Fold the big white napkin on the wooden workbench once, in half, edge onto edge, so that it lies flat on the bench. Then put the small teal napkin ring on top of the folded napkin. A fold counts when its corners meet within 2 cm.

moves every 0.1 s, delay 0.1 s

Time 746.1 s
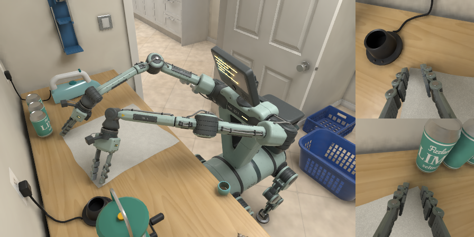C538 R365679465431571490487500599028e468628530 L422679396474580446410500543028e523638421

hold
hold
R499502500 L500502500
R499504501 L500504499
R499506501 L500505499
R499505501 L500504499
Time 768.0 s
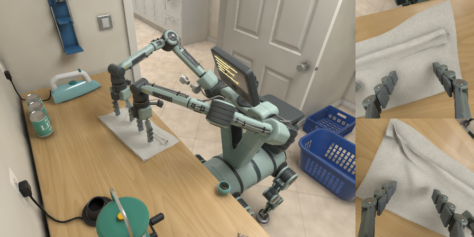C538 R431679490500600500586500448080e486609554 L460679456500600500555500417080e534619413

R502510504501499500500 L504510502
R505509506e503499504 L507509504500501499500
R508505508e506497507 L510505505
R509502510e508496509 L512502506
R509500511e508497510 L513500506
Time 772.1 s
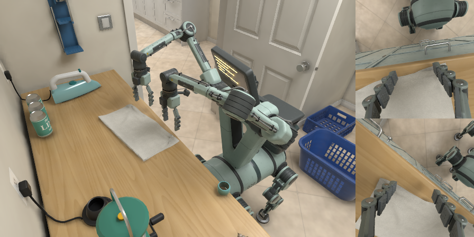C538 R452674516500600500586500448080e509606579 L488675471500600500560500420080e546607408

L478508497500493500500
L477508497500493501500
L478509496500493501500
L481510495500493500500
L488511495500493500500
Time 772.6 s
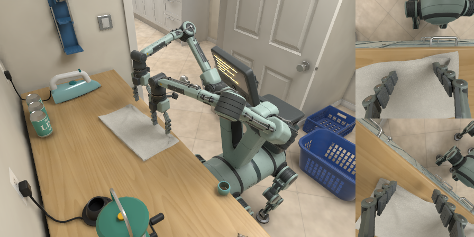C538 R452674516500600500586500448080e509606579 L476680468500600500570500429080e541611412

L495510495500493501500
L503505494
L509501491e509494491
L513500489e511492489
L515500489
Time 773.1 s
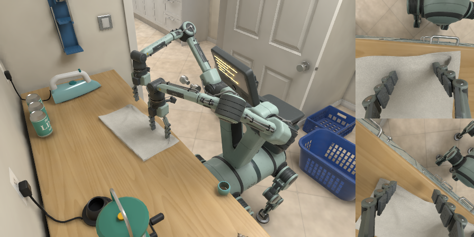C538 R452674516500600500586500448080e509606579 L477683465500600500575500434080e541612410

L515500488
L515500488
L514500489
L514499489
L513496490
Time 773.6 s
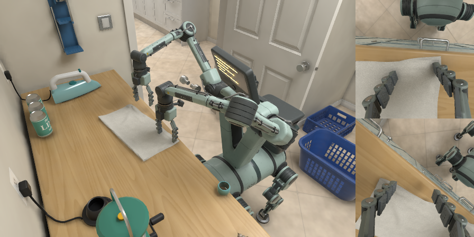C538 R452674516500600500586500448080e509606579 L485683458499600500575501434080e547609402

L511492491
L507487494e509493498
L503483497
L501482499
L501484499
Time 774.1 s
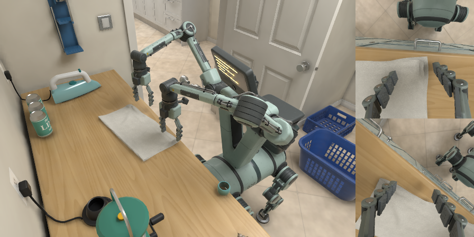C538 R452674516500600500586500448080e509606579 L489676455499600500575501434080e553606398

L500490500
hold
hold
hold
L497502502
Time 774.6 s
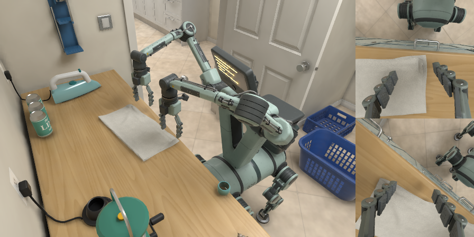C538 R452674516500600500586500448080e509606579 L489673455500600500575500434080e554605399

L494503505
L492506507
L491508508501499501500
L491511508
L493513508
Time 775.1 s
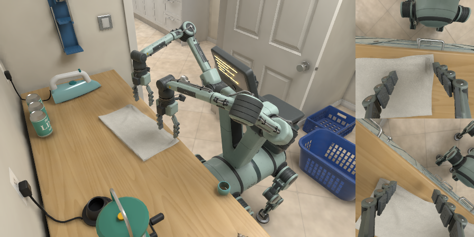C538 R452674516500600500586500448080e509606579 L485676458499600501576501435080e550607401

L496514506501500501500e495502504
L498512502
L501508499
L502506498
L502503499
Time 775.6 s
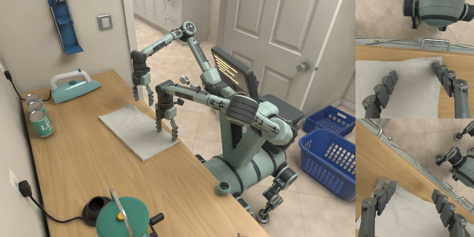C538 R452674516500600500586500448080e509606579 L484682460498600502576502435080e548608402

hold
hold
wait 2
L500501499
hold
L500501500
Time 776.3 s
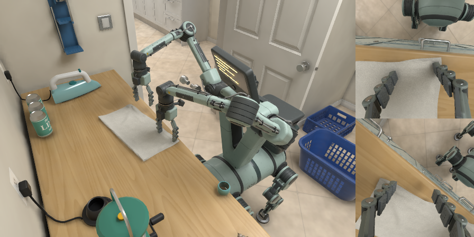C538 R452674516500600500586500448080e509606579 L485683459498600502576502435080e548609402

hold
L500501500
L500502500
hold
hold
L500501500
hold
L500502500
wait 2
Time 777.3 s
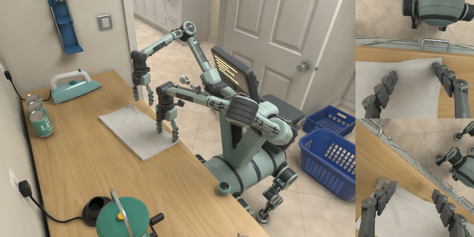C538 R452674516500600500586500448080e509606579 L485684459498600502576502435080e548609402

hold
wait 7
L501496499
L502492499
L503487497
L505485495
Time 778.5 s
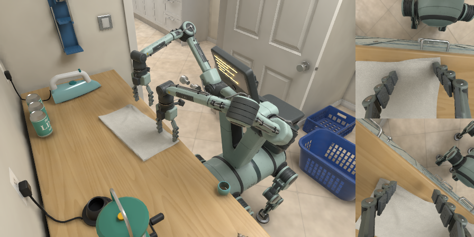C538 R452674516500600500586500448080e509606579 L485682459498600502576502435080e548608401

L507485494
L507487494
L505490495
L504493497
hold
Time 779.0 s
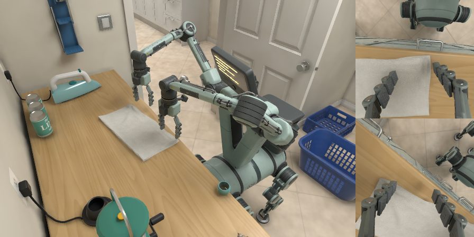C538 R452674516500600500586500448080e509606579 L488674456498600502576503435080e553606398

L500499499
hold
hold
R500495501500499500500 L504495494500502500492
R500489503500497500500 L509489488500504500500e513496491
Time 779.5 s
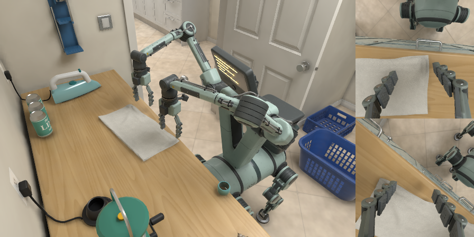C538 R452674516500600500586500448080e509606579 L489674456498600502576503435080e553606398

R500484507500497500500 L516486480500505500500e519495484
R500482511500497500500 L521487473499505500500e524497478
R500482514500496500500 L524487466499504499500e528499474
R499482518500496500500 L526487463500503499500e531502472
R499483520501497500500 L527488462500503499500e534504472
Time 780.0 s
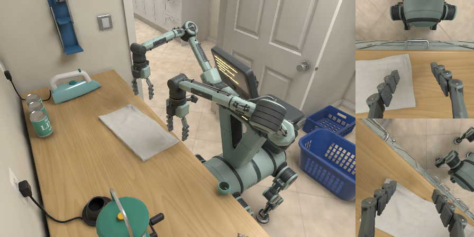C538 R452666521500600499589500454080e512606582 L498667443498600501570502429072e565604388

R499484519501497500500 L528490462499504499500e534506474
R499486517501496500500 L528491461499504499500e534507475
R499489515501496500500 L528491461499503499500e535509477
R500492512500497500500 L528492461499503499500e535512479
R500494508500498500500 L528493461499503499500e534514480
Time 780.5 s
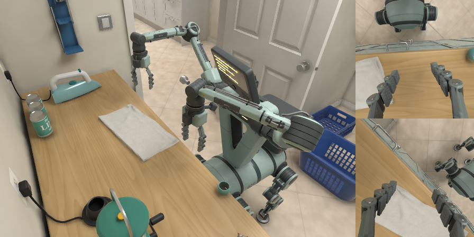C538 R451657531500600500592500460080e515609586 L514661422498600502565502424072e585608373

L528494461499503499500e534515482
R500499501 L529496461499503499500e534517483
R500500500 L529499460499504499500e533519485
L528501461499504499500e532520487
L525505466499504498500e527520489
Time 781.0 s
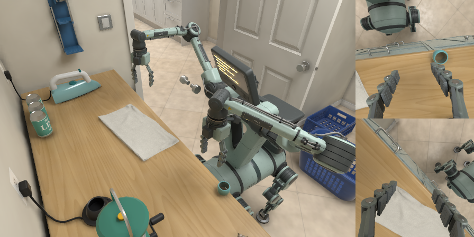C538 R451656533500600500593500462080e516609587 L530659400498600501560502420072e605618363

L520509472499504499500e521518492
L512512482499504499500
L506512491499503499500
L502508496499502499500
hold
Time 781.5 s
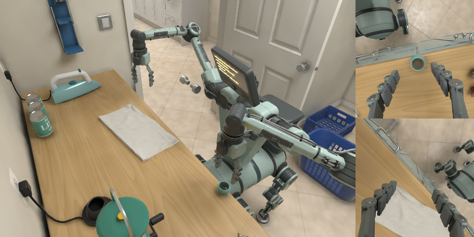C538 R451656533500600500592500462080e516609587 L539664388500600501554501416072e616627358

L500500500
hold
L500501500
L500507498
L499514496
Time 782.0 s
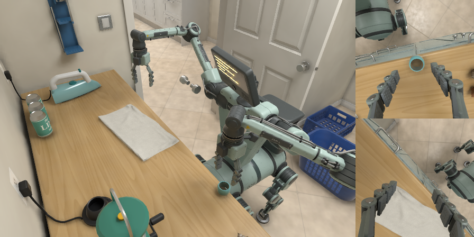C538 R451656533500600500592500462080e516609587 L540664387500600500553500415072e616628358

L498522496
L498526496
L499525498
L500521499
L500517499
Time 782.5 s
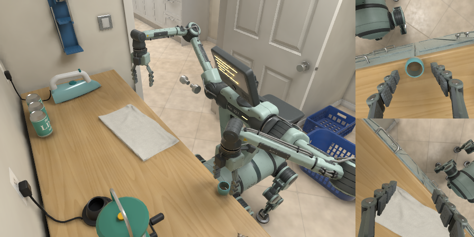C538 R451656533500600500592500462080e516609587 L539676385500600500553500415072e617633356

L500512499
hold
L500501500
L500500500500499500460
L500500500500499500460
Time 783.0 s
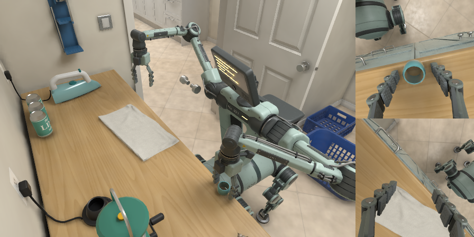C538 R451656533500600500592500462080e516609587 L539681385500600500553500415072e617635355

L500500500500500500460
hold
hold
L500500500500500500464
hold
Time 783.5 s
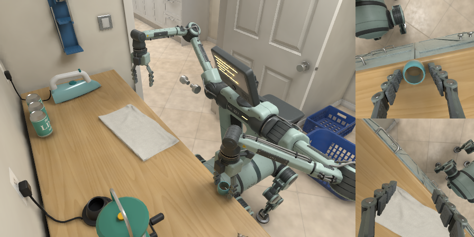C538 R451656533500600500592500462080e516609587 L539682385500600500554500416055e617635355

hold
L500499500
L500495500e500495502
L500491500e500493503
L500487500
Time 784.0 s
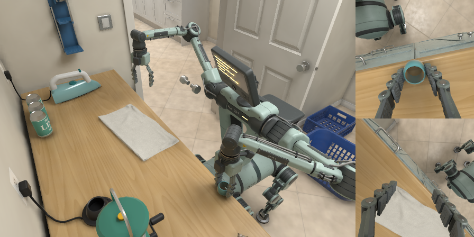C538 R451656533500600500592500462080e516609587 L539681385500600500554500416045e617635356

L500485500
L500485500
L500487500
L500493501
hold
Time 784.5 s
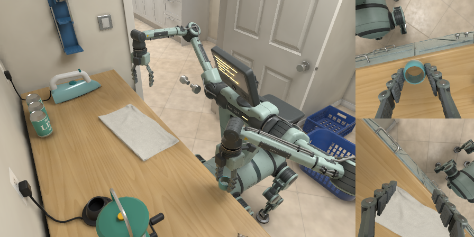C538 R451656533500600500592500462080e516609587 L539673385500600500554500416045e617632357

hold
L494494505
L487488512
L480487521
L474490528e470477510
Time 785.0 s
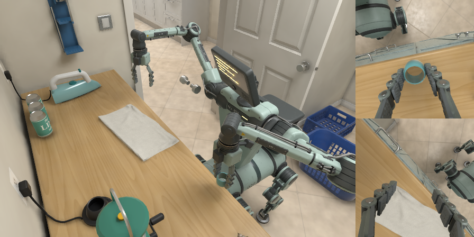C538 R451656533500600500592500462080e516609587 L536670388500600500554500416045e613629358

L469492532e465475513
L466494535e461478515
L465496536e460482517
L465497536e460484519
L465498536e461486521
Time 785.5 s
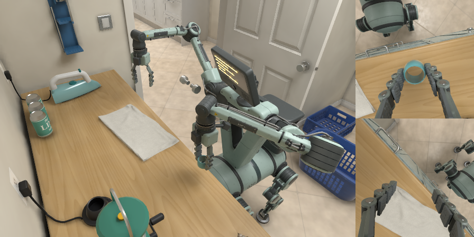C538 R451656533500600500592500462080e516609587 L519666405501600499554499416045e592616365

L465499536e461488523
L465500535e462491524
L465500536e462493526
L465501536e463496528
L465502536e464498529
